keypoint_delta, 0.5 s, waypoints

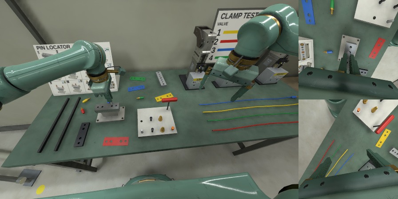R 270 286 277, 0 100 0, -83 0 55, 110. L -189 363 307, -1 100 0, 10 0 -100, 9. Base. Camera 501, 0 77 64, 100 0 0

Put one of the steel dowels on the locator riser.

L497514494500500509502500492 B500500500
